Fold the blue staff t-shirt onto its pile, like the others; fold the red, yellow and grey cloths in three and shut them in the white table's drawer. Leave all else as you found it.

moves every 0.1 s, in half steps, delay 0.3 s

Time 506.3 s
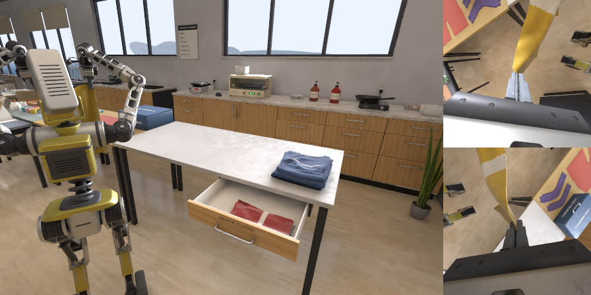C522 R311545578476591533459460582002e384537570 L257545550488591539543541420001e229533483

B446496568
R501500503 B449497564
B452498559
B456498554
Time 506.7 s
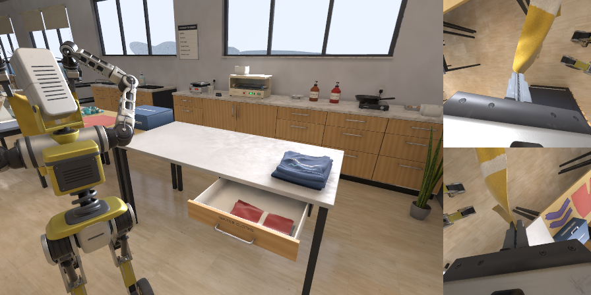C522 R304545548469591526442460570002e377537557 L258545508479591536560541431001e246533436

B461498549
B465499543
L499500504 B470499537
B475499531
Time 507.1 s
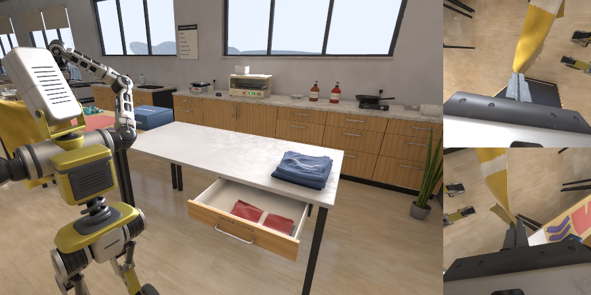C522 R304545524464591520430460559002e373537545 L265545477473591531572541443001e267533403

R501500503 B480500525
B485500518
B491500512
B496500505
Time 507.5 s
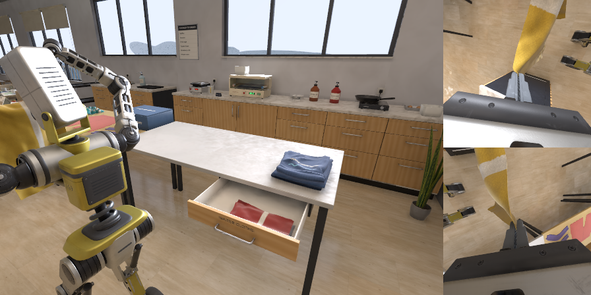C522 R306545510462591516424460551002e372537538 L272545459470591528577541452001e284533384

R499502504 L499500504 B494500501
L499500502 B486500500
B474500500
B462500500
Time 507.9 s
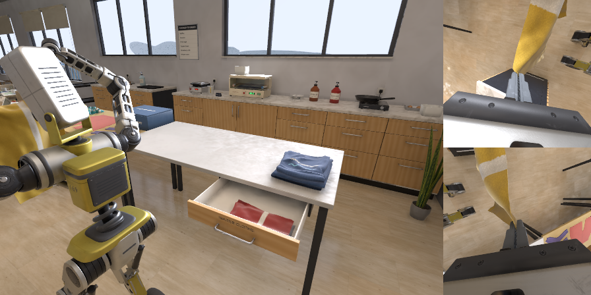C522 R306545506462591515422460549002e372537535 L274545454469591527579541454001e290533378

B453500501
B446500501
B440500501
B437500501
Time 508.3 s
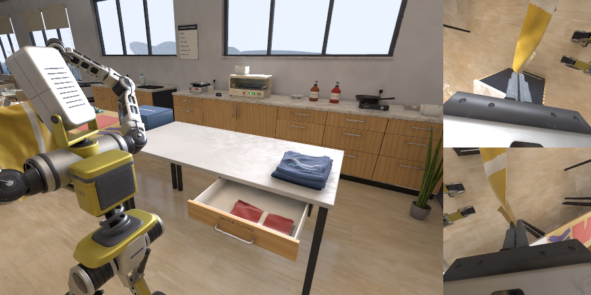C522 R317545500462591515422460549002e381537530 L285545447469591527579540454001e299533373

B436500501
B437500501
B440500501
B444500501
